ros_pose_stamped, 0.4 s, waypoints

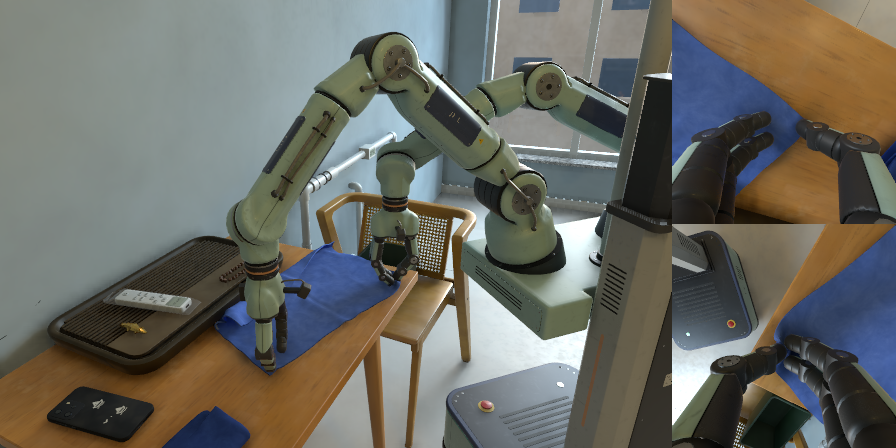R 185 439 775, 0 1 -100, 29 96 1, 0, tips 0 -8 177, 15 10 179, -15 11 179. L -5 779 774, 0 0 -100, -95 33 0, 30, tips 0 27 176, 15 -26 178, -15 -25 178. Camera -782 873 1384, 87 -26 -41, -30 -95 -4
right_pose: {position: {x: 0.1850, y: 0.4386, z: 0.7748}, orientation: {x: -0.145, y: -0.989, z: -0.004, w: 0.002}}
right_gripper: {position: 0.0000}
right_thumb: {thumb_x: 0.0000, thumb_y: -0.0079, thumb_z: 0.1771}
right_index: {index_x: 0.0152, index_y: 0.0096, index_z: 0.1792}
right_middle: {middle_x: -0.0152, middle_y: 0.0110, middle_z: 0.1791}
left_pose: {position: {x: -0.0053, y: 0.7785, z: 0.7744}, orientation: {x: 0.581, y: -0.814, z: 0.001, w: 0.001}}
left_gripper: {position: 0.0299}
left_thumb: {thumb_x: 0.0000, thumb_y: 0.0269, thumb_z: 0.1765}
left_index: {index_x: 0.0152, index_y: -0.0258, index_z: 0.1783}
left_middle: {middle_x: -0.0152, middle_y: -0.0252, middle_z: 0.1780}

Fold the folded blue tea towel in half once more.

right_pose: {position: {x: 0.1851, y: 0.4383, z: 0.7729}, orientation: {x: -0.145, y: -0.989, z: -0.003, w: 0.002}}
right_gripper: {position: 0.0002}
right_thumb: {thumb_x: 0.0000, thumb_y: 0.0088, thumb_z: 0.1694}
right_index: {index_x: 0.0152, index_y: -0.0048, index_z: 0.1727}
right_middle: {middle_x: -0.0152, middle_y: -0.0034, middle_z: 0.1732}
left_pose: {position: {x: -0.0053, y: 0.7788, z: 0.7717}, orientation: {x: 0.581, y: -0.814, z: 0.001, w: 0.001}}
left_gripper: {position: 0.0219}
left_thumb: {thumb_x: 0.0000, thumb_y: 0.0215, thumb_z: 0.1767}
left_index: {index_x: 0.0152, index_y: -0.0212, index_z: 0.1777}
left_middle: {middle_x: -0.0152, middle_y: -0.0217, middle_z: 0.1778}
